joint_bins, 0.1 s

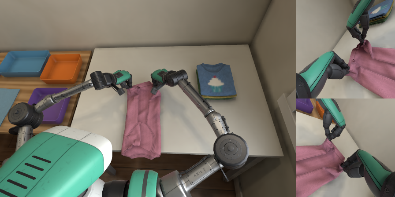R joints -33 120 58 98 113 -43 -9, 642 -216 869, 10 8 -99, 77 62 13, 0, tips 13 49 122, 22 52 126, 3 46 124, -12 47 121, -27 49 109. L joints 116 22 -83 91 67 -63 39, 638 -69 871, 12 -6 -99, -82 55 -13, 0, tips 14 -44 124, 22 -50 126, 4 -48 125, -13 -47 121, -27 -49 109. Torso joints 81. Base. Camera 72 -277 1642, 54 11 -84, 7 -99 -9

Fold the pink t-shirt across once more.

128 128 128 128 128 128 128 0 128 128 128 128 128 128 128 128 128 128 128 128 128 128 128 128 128 128 128 128 128 128 0 128 128 128 128 128 128 128 128 128 128 128 128 128 128 128 128 128 128 128
